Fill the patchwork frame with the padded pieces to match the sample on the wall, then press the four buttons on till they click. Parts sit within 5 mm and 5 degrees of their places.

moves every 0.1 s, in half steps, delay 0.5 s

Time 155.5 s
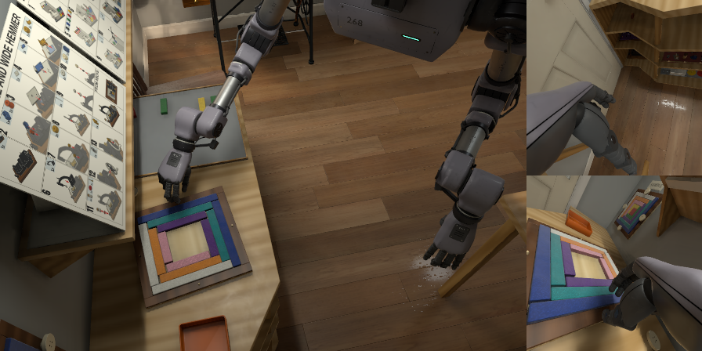C555 R432752413489597478468476409032t515523624i523570625m505571626r489540566l473538559e492683503 L609740368518592534543461582096t515512623i526395624m505394625r484394622l460398603e644683444

R506500560505464498500
R506502560505464498500
R507500558505464498500
R506500560504464499500
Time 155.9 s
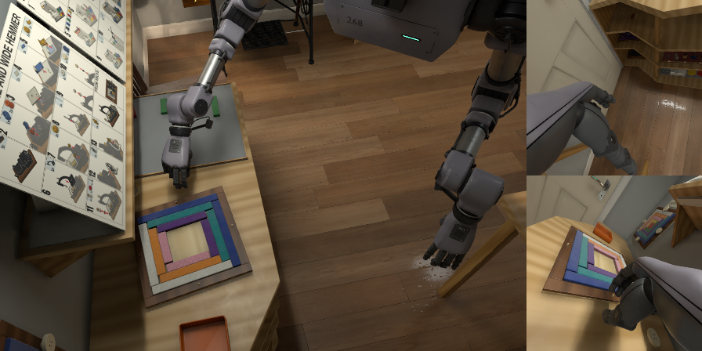C555 R434752426495598479493479402032t515523624i523570625m505571626r489540566l473538559e479671515 L609740368518592534543461582096t515512623i526395624m505394625r484394622l460398603e644683444

R506500560504464499500
R508502560504464499500
R508502560504464499500
R507500562506464500500
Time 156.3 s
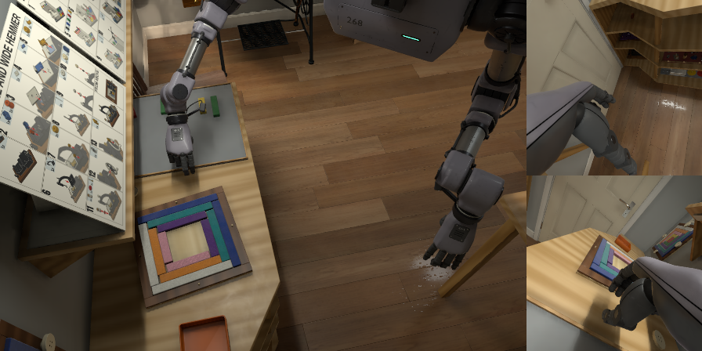C555 R436752439501598482520482404032t515523624i523570625m505571626r489540566l473538559e468659520 L609740368518592534543461582096t515512623i526395624m505394625r484394622l460398603e644683444

R508500560506464502500
R509500558504464501500
R510502561504464501500
R508500560506464502500
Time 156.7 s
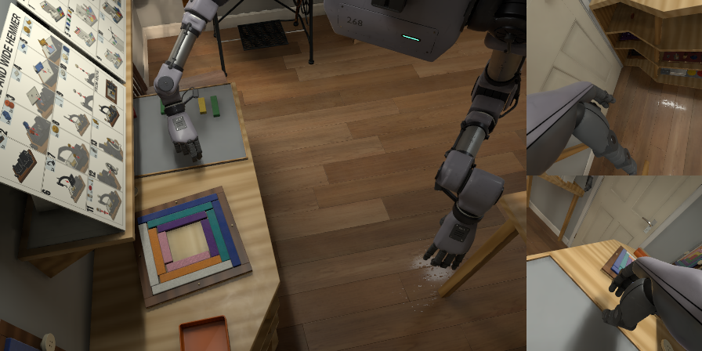C555 R438752452505599485545485412032t515523624i523570625m505571626r489540566l473538559e463652520 L609740368518592534543462582096t515512623i526395624m505394625r484394622l460398603e644683444

R509500558506464502500
R509500558504464501500
R511500559503464503500
R511500559503464503500
